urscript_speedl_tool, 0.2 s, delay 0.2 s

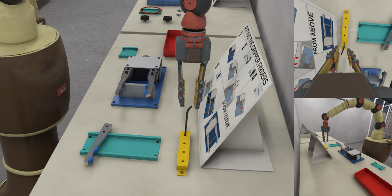R 115 566 963, -2 99 -11, -100 -2 3, 28. Base. Camera 691, -1 50 86, 100 1 0

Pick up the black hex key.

speedl(in_tool([0.003, 0.000, 0.000, -0.03, 0.08, 0.47]), a=5)
rq_move(201)
set_base([0.000, 0.000, 0.00])
